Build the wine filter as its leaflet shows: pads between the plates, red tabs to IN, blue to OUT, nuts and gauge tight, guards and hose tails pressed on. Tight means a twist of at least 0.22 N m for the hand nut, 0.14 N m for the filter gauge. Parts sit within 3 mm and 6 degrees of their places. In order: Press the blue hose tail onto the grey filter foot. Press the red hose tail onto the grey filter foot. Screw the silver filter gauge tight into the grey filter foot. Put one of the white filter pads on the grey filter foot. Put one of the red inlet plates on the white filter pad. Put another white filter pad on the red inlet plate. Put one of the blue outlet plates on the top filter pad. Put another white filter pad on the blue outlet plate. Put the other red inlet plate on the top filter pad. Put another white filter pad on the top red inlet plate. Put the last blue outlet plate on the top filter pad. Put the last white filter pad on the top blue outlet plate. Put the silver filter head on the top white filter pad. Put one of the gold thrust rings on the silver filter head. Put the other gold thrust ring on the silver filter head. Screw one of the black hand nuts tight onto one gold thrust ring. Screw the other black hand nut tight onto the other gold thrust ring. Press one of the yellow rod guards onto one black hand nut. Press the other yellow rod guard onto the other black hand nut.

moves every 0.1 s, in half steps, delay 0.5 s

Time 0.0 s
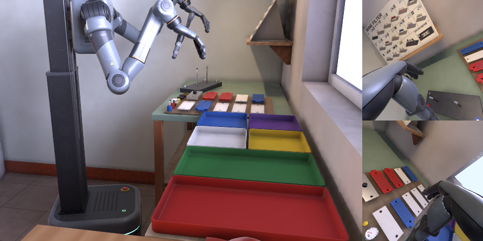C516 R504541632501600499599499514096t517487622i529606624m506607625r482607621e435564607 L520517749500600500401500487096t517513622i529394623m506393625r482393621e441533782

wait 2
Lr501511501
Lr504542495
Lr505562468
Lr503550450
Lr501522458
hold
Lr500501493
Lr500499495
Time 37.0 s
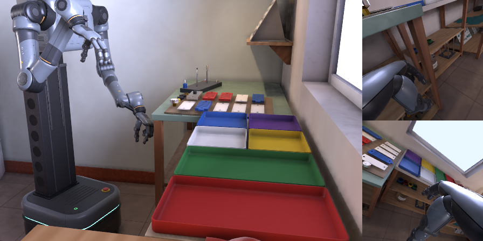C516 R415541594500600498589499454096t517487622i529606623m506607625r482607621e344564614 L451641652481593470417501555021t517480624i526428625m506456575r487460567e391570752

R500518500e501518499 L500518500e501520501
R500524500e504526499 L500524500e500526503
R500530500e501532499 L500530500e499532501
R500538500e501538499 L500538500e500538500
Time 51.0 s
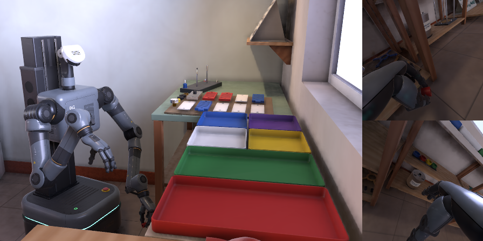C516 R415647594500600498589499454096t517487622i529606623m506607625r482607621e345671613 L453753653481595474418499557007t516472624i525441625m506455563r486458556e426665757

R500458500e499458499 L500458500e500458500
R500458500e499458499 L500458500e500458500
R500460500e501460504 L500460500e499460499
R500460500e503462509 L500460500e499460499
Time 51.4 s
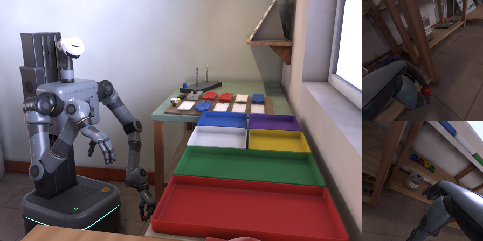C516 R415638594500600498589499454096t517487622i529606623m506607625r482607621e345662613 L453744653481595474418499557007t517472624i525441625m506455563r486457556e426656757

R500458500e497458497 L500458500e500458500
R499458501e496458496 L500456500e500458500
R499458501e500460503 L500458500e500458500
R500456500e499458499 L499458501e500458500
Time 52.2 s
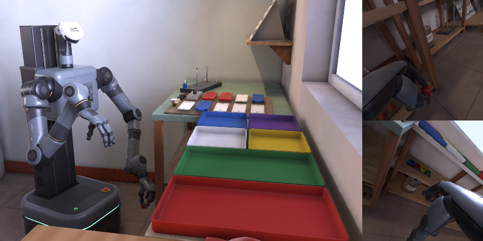C516 R415620595500600498589499454096t517487622i529606623m506607625r482607621e345644613 L453726653481595474417499556007t517472624i525441625m506455563r486457556e425638757

R500460500e501460504 L500460500e499460499
R500458500e500458503 L500458500e500458500
R500456500e499456499 L500456500e500456500
R500456500e500456500 L500456500e501456499
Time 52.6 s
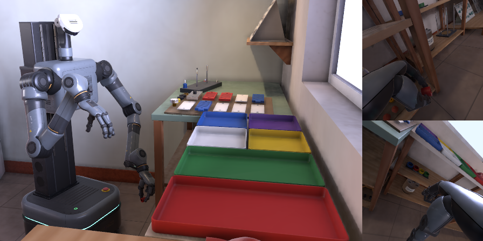C516 R415609594500600498589499454096t517487622i529606623m506607625r482607621e345635613 L453716653481595474418499557007t517472624i525441625m506455563r486457556e425629757

R500458500e500458503 L500458500e500458500
R500458500e500460503 L500458500e500458500
R500456500e499458499 L500456500e500458500
R500456500e499456496 L500456500e500458500
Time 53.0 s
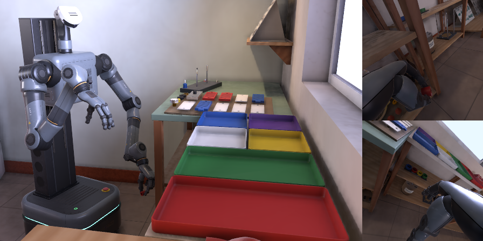C516 R415601594500600498589499454096t517487622i529606623m506607625r482607621e345625613 L453708653481595474418499557007t517472624i525441625m506455563r486457556e425620757

R500456500e499458499 L500458500e500458500
R500460500e501460504 L500460500e501458499
R500460500e501460504 L500460500e500458500
R500458500e500458500 L500458500e500458500
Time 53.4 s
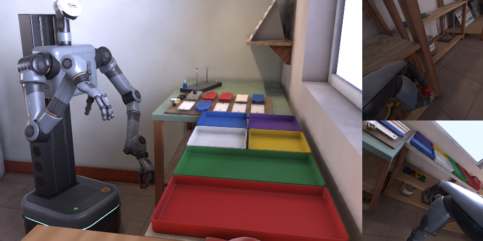C516 R415592594500600498589499454096t517487622i529606623m506607625r482607621e345616613 L453699653481595474418499557007t517472624i525441625m506455563r486457556e425610757

R500458500e500458500 L499456499e500458500
R499460501e500460506 L499460499e499460499
R499466501e496462507 L500466500e496462496
R500472500e490466507 L499472501e494466494
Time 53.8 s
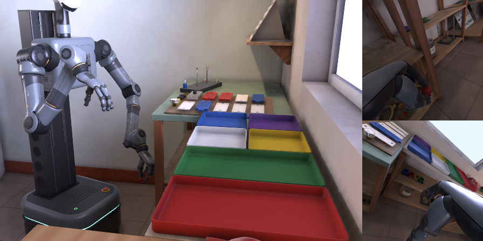C516 R415582594500600498589499454096t517487622i529606623m506607625r482607621e345607613 L453689653481595474418499557007t517472624i525441625m506455563r486457556e426601757

R500478500e493474504 L500478500e497474497
R500486500e499484501 L501486501e499484499
L501492501
hold
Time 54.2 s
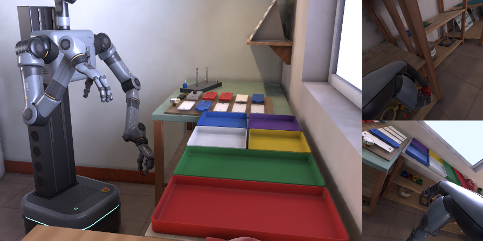C516 R415575595500600498589499454096t517487622i529606623m506607625r482607621e344599614 L453681653481595474418499557007t517472624i525441625m506455563r486457556e425593756

R500498500
hold
hold
hold
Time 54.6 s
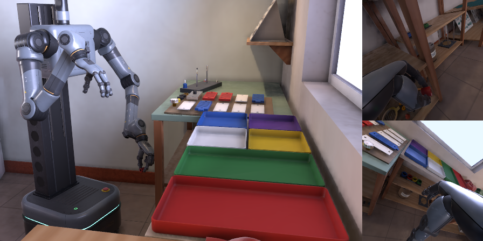C516 R415572594500600498589499454096t517487622i529606623m506607625r482607621e343595615 L453678653481595474418499557007t517472624i525441625m506455563r486457556e425589756

R500494500 L500494500
R500484500e500484500 L500484500e500484500
R500470500e497468500 L500470500e500470497
R500456500e500458500 L499458499t502489497e501458499
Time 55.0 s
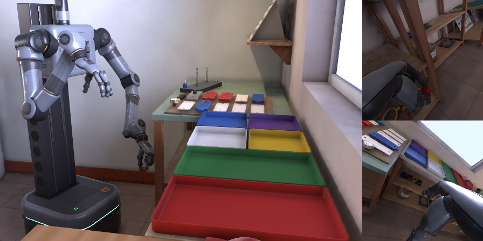C516 R415572594500600498589499454096t517487622i529606623m506607625r482607621e344595614 L453678653481595474418499557007t517472624i525441625m506455563r486457556e425589756

R499448501e509454495 L499448499e504454504
R500448500e506454492 L500448500e504454504
R500454500e502456496 L501456501e501458501
R499456499e497456494 L500458500e500458500
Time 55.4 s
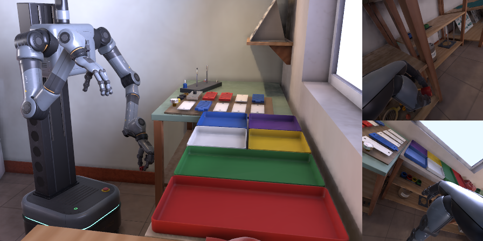C516 R415568594500600498589499454096t517487622i529606623m506607625r482607621e344591614 L453674653481595474418499557007t517472624i525441625m506455563r486457556e425585756

R500458500e500458500 L500458500e500458500
R500458500e500458500 L499456499e500458500
R500460500e499458501 L500458500e500458500
R500460500e500460503 L500458500e500458500
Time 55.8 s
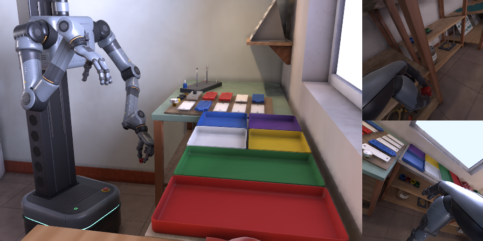C516 R415557594500600498589499454096t517487622i529606623m506607625r482607621e345582613 L453664653481595474417499556007t517472624i525441625m506455563r486457556e426576757

R499460501e500460503 L499458501e500458500
R499464501e497462506 L500464500e497460497
R500476500e490468510 L500478500e493470493
hold
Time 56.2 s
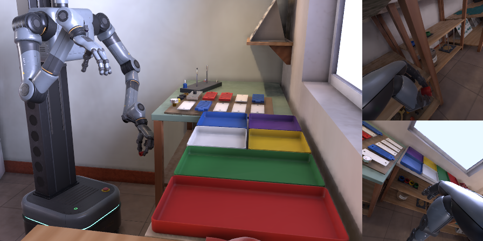C516 R415548594500600498589499454096t517487622i529606623m506607625r482607621e345572613 L453655653481595474417499556007t517472624i525441625m506455563r486457556e426567757

hold
hold
hold
hold
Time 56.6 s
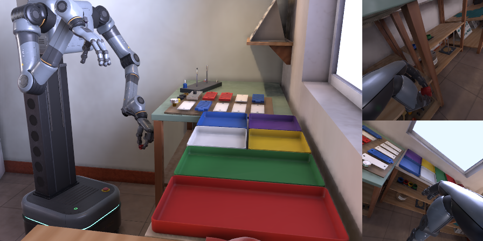C516 R415541594500600498589499454096t517487622i529606623m506607625r482607621e344565614 L453648653481595474418499557007t517472624i525441625m506455563r486457556e425559756

L495486515503502494500
L492476532505506487500
L490476556508512479500
L490480573511516473500t503487497i499513495
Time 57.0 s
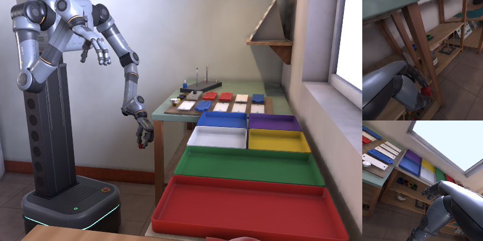C516 R415541594500600498589499454096t517487622i529606623m506607625r482607621e343564614 L453648653481595474418499557007t517472624i525441625m506455563r486457556e425558756

L492486582511518471500t503485496i499515494e484478570
L496488586509518469500t503483495i499517493e480476569
L498490590508518468500t503481495i498518493e473474570
L495492593508518468500t504479494i498520491e467472567
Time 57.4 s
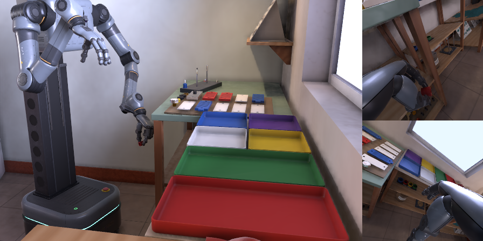C516 R415541594500600498589499454096t517487622i529606623m506607625r482607621e343564614 L451643662491597479421506562007t517472624i525441625m506455563r486457556e424556763

L495494596508516468500t505478493e469468563
L499492598508516468500i498521490e474462560
L500488599506516466500e484454556
L505486601506516466500
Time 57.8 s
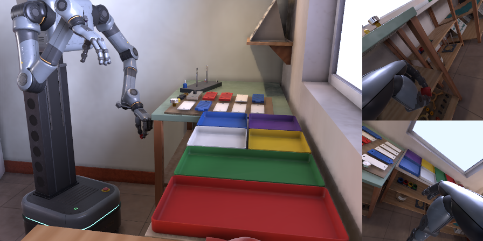C516 R415541594500600498589499454096t517487622i529606623m506607625r482607621e344564614 L451641678509599486431517571007t516471624i525442624m506455563r486457556e420551778

L507484603505516468500
L510482606505516468500
L513476606504516469500
L517470605504514472500
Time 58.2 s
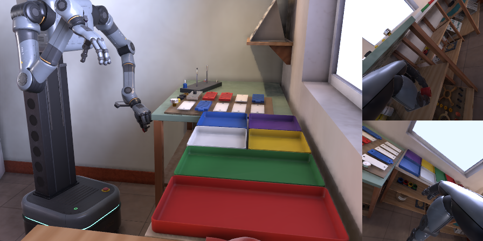C516 R415541594500600498589499454096t517487622i529606623m506607625r482607621e343564614 L451639699532594489446528579006t515471624i524442624m506455563r486457556e414543791

L520462605503512475500
L523456605502510476500
L526452600500508480500
L529450597502506482500
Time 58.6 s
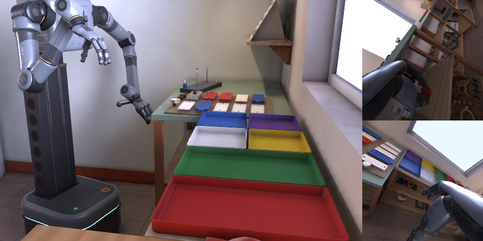C516 R415541594500600498589499454096t517487622i529606623m506607625r482607621e343564614 L453633724554583487465537586006t515471624i524442624m506455563r486457556e415530800

L532448594500504483500
L536444590500504486500
L540440583502502487500t507478493
L545436576502500487500
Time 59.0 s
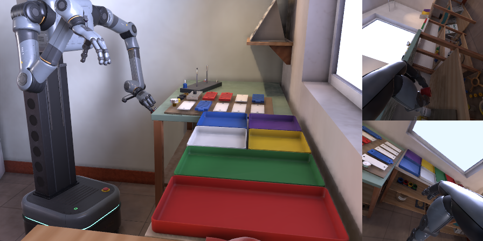C516 R415541594500600498589499454096t517487622i529606623m506607625r482607621e343564614 L458625743565575484477540589006t515471624i524442624m506455563r486457556e417517805

L549432572500498489500
L554430568502498490500
L558432561504496490500
L564434552504494490500t505481495i498518493
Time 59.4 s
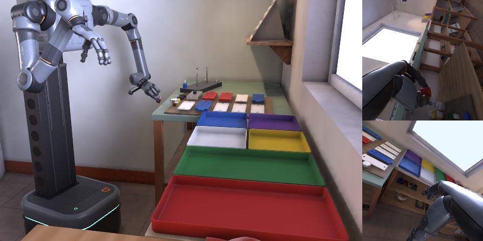C516 R415541595500600498589499454096t517487622i529606623m506607625r482607621e343564614 L465613762572567482484541590006t515471624i524442624m506455563r486457556e418504807

L571436543503490489500t505487497i499512496
L578438539505488487500t504489497i499510496
L584444530507486485500
L590450522510486482500
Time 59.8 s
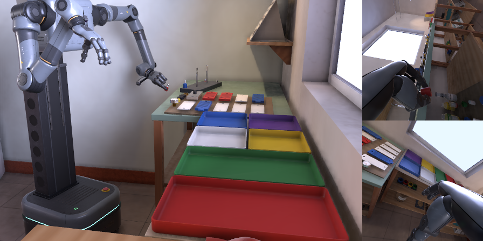C516 R415541595500600498589499454096t517487622i529606623m506607625r482607621e343564614 L477598777577562485485541590007t516471624i524442624m506455563r486457556e419492806

L596460516512484480500t503487497i499512496
L600466509512482480500t503485497i499514495
L603478501515480481500t503483496i499516494
L602490494517480481500t503481495i499518493
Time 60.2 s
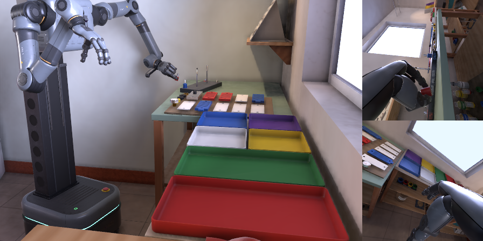C516 R415541594500600498589499454096t517487622i529606623m506607625r482607621e343564614 L494584785583555493482539590008t518472624i525441625m506455563r486457556e421486805

L588506491516484482500t503479493i498519491
L570520489515486483500t504477493i498521490
L544530491510490490500
L521532493506494494500t505478493
